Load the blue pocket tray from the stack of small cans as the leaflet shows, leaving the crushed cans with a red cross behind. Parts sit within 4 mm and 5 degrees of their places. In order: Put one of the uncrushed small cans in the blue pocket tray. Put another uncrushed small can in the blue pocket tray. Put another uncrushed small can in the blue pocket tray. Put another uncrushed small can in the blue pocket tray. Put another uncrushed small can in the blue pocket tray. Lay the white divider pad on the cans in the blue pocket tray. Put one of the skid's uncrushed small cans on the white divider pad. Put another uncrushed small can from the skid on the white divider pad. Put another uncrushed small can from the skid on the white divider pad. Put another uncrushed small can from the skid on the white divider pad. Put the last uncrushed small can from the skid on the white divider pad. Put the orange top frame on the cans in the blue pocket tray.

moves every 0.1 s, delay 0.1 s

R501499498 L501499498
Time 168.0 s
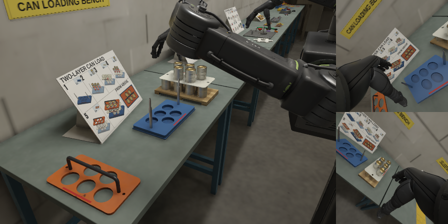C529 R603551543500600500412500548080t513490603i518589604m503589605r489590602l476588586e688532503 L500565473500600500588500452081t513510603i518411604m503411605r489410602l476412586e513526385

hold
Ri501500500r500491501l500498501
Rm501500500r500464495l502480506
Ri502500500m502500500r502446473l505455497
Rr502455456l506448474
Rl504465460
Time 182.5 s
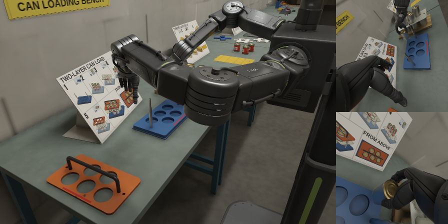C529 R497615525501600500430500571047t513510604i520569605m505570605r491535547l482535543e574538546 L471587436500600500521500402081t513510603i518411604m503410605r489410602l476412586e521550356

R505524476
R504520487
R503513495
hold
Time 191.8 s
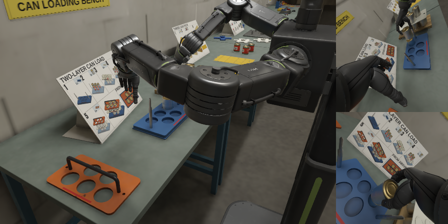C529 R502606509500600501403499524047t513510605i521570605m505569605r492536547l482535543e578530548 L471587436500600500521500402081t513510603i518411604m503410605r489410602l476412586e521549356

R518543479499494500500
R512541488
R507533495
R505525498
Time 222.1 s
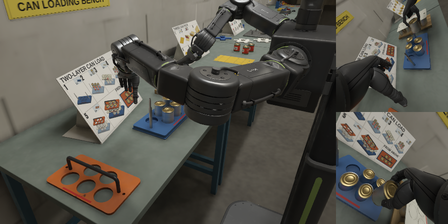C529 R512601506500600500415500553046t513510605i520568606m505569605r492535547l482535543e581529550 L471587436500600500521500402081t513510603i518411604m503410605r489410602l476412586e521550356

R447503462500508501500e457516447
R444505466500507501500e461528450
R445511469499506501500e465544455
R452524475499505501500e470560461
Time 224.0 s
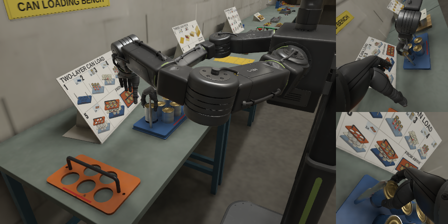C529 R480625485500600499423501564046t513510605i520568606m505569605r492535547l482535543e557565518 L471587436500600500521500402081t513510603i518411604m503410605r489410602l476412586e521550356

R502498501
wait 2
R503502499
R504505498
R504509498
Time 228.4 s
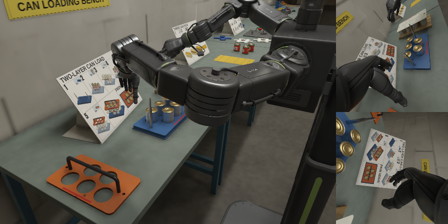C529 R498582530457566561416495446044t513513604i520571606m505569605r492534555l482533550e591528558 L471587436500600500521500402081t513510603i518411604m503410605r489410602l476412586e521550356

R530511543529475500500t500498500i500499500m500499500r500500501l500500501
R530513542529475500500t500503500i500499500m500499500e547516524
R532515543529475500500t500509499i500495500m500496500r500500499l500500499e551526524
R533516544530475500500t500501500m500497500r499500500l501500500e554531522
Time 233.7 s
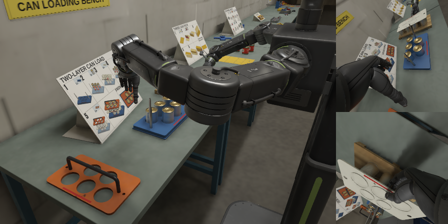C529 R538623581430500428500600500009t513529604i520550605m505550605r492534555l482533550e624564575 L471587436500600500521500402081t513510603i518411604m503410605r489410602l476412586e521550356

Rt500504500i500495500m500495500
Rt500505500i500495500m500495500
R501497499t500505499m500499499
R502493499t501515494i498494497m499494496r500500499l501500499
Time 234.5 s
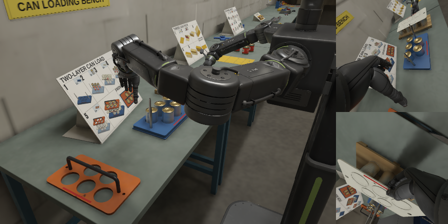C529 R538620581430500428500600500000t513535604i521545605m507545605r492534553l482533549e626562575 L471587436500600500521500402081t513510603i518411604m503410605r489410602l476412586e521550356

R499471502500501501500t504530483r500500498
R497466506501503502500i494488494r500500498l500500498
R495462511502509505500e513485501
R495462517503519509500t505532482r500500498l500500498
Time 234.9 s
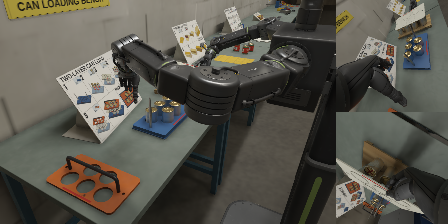C529 R537610582429500429499600500000t513533604i523542604m505544605r492534551l483533546e629558575 L471587436500600500521500402081t513510603i518411604m503410605r489410602l476412586e521550356

R495467518503527512500
R497476517502533513500
R499484513500536513500i494488494r500501498l500501499
R501490509499537513500
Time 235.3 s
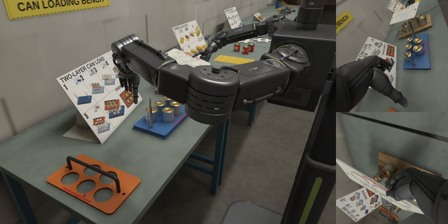C529 R535599589413493451489599506000t513533604i523542604m505544605r492533549l483533545e639555575 L471587436500600500521500402081t513510603i518411604m503410605r489410602l476412586e521549356

R502494504497537512500
R503496499496537510500
R504496495494538509500e500482499
R505494493493538509500m500488493r499501499l500501499e492483501
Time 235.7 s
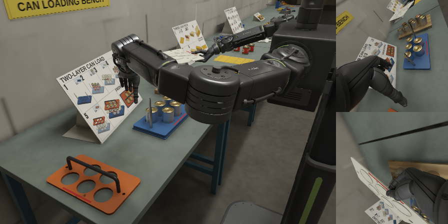C529 R534597593402481492480597510000t513534604i515544605m504543604r492534548l482534544e648555573 L471587436500600500521500402081t513510603i518411604m503410605r489410602l476412586e521549356

R506496493492538506500e487490502
R505497491492538503500e480498504
R503496491493537501500t504531482i502485493r500501499e472502505
R499494493494534499500e464504505
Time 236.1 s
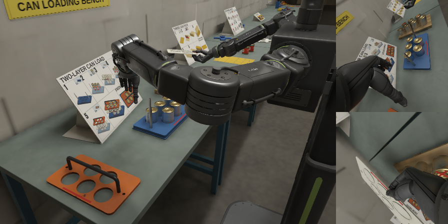C529 R535594593411473536476596512000t513534604i514545605m503542604r491535547l482535543e645550574 L471587436500600500521500402081t513510603i518411604m503410605r489410602l476412586e521550356

R494492497495527499500e464502504
R489491503497518499500t501530483e467499502
R488491506498510500500e476498501
R491494506
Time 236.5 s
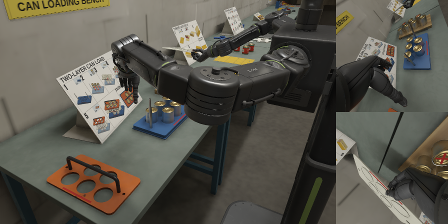C529 R534592593428477565481597513000t514534604i518545605m503542604r492536547l482535543e635551575 L471587436500600500521500402081t513510603i518411604m503410605r489410602l476412586e521550356

hold
hold
Rt500531482m501489494
R501499499
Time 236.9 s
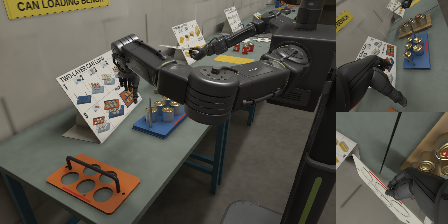C529 R532591595430478568482597513000t514534604i518545605m503543604r492536547l482535543e632550575 L471587436500600500521500402081t513510603i518411604m503410605r489410602l476412586e521550356

hold
B499503500
Rt499530482 B496509500
B492518500
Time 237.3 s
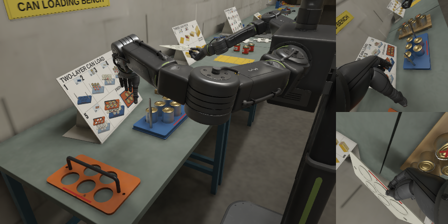C529 R532591594430478568482597513000t514534604i518545605m505543605r492536547l482535543e631550575 L471587436500600500521500402081t513510603i518411604m503410605r489410602l476412586e521550356

B488526500
B485533500
B482540500
B480547500
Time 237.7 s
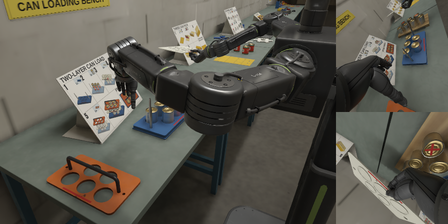C529 R531591583430478568482597513000t514534604i518545605m505544605r492536547l482535543e631550563 L470587425500600500521500402081t513510603i518411604m503410605r489410602l476412586e520550344

B477552500
Rt498530483 B475556500
B473559500
B472562500
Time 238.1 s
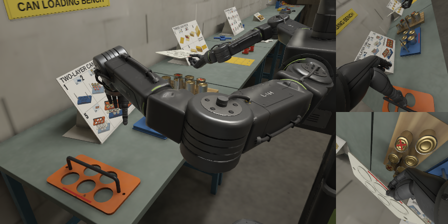C529 R528591559430478568482597513000t513534604i518545605m505544605r492536547l482535543e628550539 L467587401500600500521500402081t513510603i518411604m503410605r489410602l476412586e518550320

B472564500
B472565500
B472564500
B472562500
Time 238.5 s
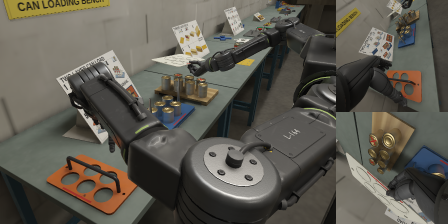C529 R525591529430478568482597513000t513534604i518545605m505544605r492536547l482535543e625550510 L464587371500600500521500402081t513510603i518411604m503410605r489410602l476412586e514550291

B473560500
B475556500
B477551501
B479546501
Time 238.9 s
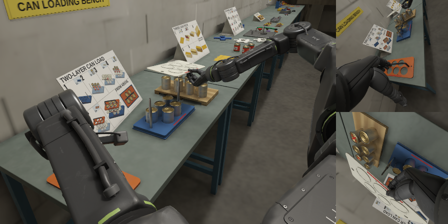C529 R522591500430478568482597513000t513534604i518545605m505544605r492536547l482535543e622550481 L462587342500600500521500402081t513510603i518411604m503410605r489410602l476412586e512550262

B482540500
Rt498530483i499486494 B485534500
B489526500
B492518500
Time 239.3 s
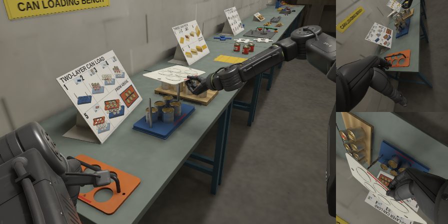C529 R520591480430478568482597513000t513534604i518545605m505544605r492536547l482535543e620550462 L460587322500600500521500402081t513510603i518411604m503410605r489410602l476412586e510550243

B496510500
Ri498488494m499487492
hold
Ri498489495
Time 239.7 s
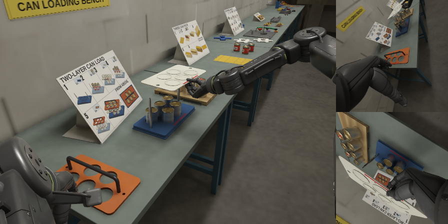C529 R519591475430478568482597513000t512534604i519544605m505544605r492536547l482535543e619550456 L459587317500600500521500402081t513510603i518411604m503410605r489410602l476412586e509550237

Rt499531482i497492496
Ri497493497
hold
hold
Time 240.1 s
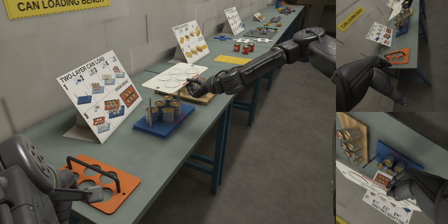C529 R519591475430478568482597513000t511534604i521543605m506545605r492536547l482535543e619550456 L459587317500600500521500402081t513510603i518411604m503410605r489410602l476412586e509550237

Ri497491496
hold
hold
hold
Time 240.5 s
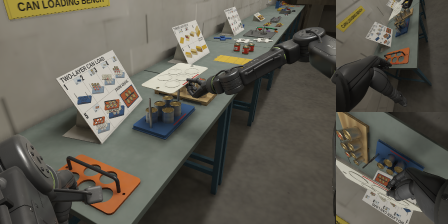C529 R519591475430478568482597513000t511534604i521543605m506545605r492536547l482535543e619550456 L459587317500600500521500402081t513510603i518411604m503410605r489410602l476412586e509550237

R496502504499498501500
R491505509498497501500
R485509515497494502500t501530483m498485492
R482512518496493502500
R482517519496493502500
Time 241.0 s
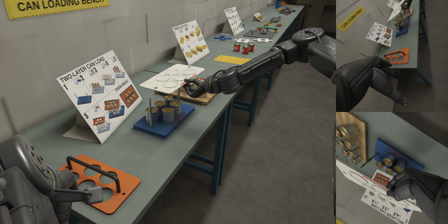C529 R516592478428479566481598510000t511534604i521543605m506545605r492536547l482535543e618551456 L459587317500600500521500402081t513510603i518411604m503410605r489410602l476412586e509550237

R484520516497494502500
R489522511498496502500
R494520505499497501500
R498514502
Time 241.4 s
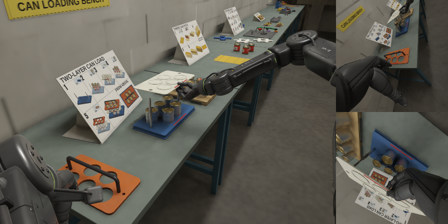C529 R510599484424479562478597505000t511534604i521544605m504545605r492536547l482535543e614554456 L459587317500600500521500402081t513510603i518411604m503410605r489410602l476412586e509550237

hold
hold
hold
Rt502531482i497490495m499485491
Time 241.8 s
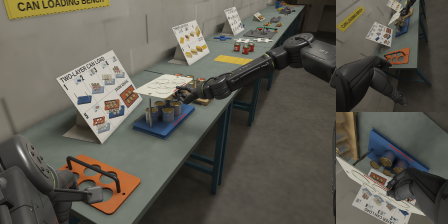C529 R509603484424480561478597504000t511534604i521544605m504545605r492536547l482535543e613555456 L459587317500600500521500402081t513510603i518411604m503410605r489410602l476412586e509550237

hold
R501501499501501500500
R502506499504503498500
R502511498505503498500
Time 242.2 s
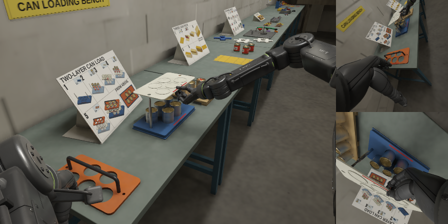C529 R509603484424480562478597505000t511534604i521543604m506545605r492536547l482535543e612556456 L459587317500600500521500402081t513510603i518411604m503410605r489410602l476412586e509550237

R503515499
R502517499
R501518500
R501518500t503531482i496491496
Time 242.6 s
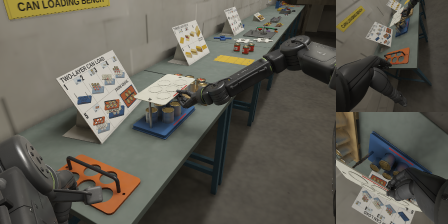C529 R510608484425479562480598509000t511534604i521543604m507545605r492536547l482535543e611558456 L459587317500600500521500402081t513510603i518411604m503410605r489410602l476412586e509550237

R501517499
R501515499
R499512500t504531482i498489495
R499508499
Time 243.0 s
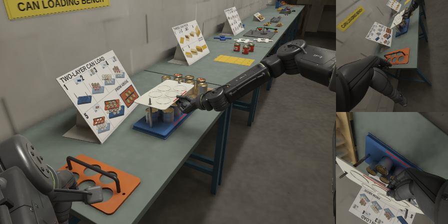C529 R510615484425479562480598509000t511534604i518544605m507545605r492536547l482535543e608562456 L459587317500600500521500402081t513510603i518411604m503410605r489410602l476412586e509550237

R500505498
R502502497
R504501498
R504501499
